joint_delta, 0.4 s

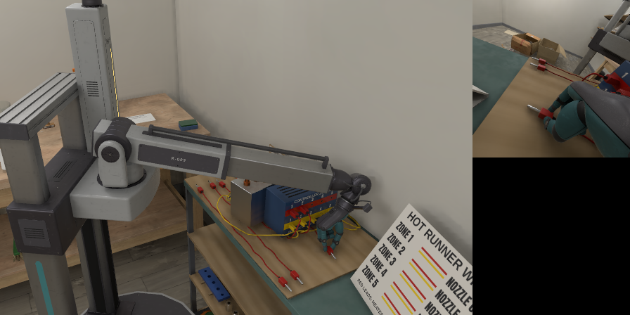R joints -4 80 317 -23 -112 166, 752 -42 876, 9 -25 -96, -94 -35 0, 0, tips 15 41 120, 16 65 122, 6 35 83, -8 30 75, -17 31 66. Torso joints 704. Base. Camera 555 -1292 1884, -8 87 -48, 99 10 1

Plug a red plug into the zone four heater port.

Rt506534477i508459481m501498496r500498494l501499494 B500500500
